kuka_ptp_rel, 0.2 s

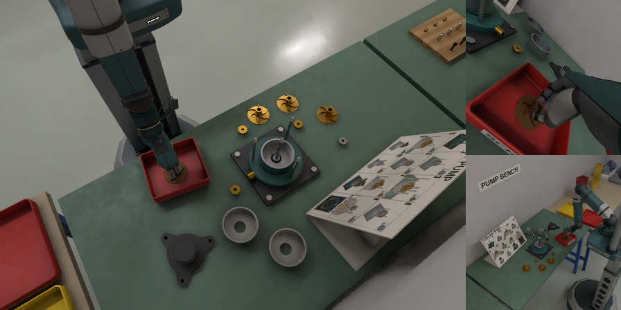R joints 4 56 135 -48 0, 444 -12 39, 0 0 -100, 100 -7 0, 13, tips 16 33 124, 21 63 125, 5 59 123. Torso joints 810. Base. Camera 841 -34 837, -39 22 -89, 48 88 0

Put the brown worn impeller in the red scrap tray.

PTP_REL {A1 -0.01, A2 -0.11, A3 0.07, A4 0.04, A5 0.01}
GRIP(14.8)
SET_thumb({thumb_x -1.9, thumb_y -14.7, thumb_z 4.0})
SET_index({index_x 0.9, index_y 13.6, index_z 3.6})
SET_middle({middle_x -0.1, middle_y 2.6, middle_z 0.2})
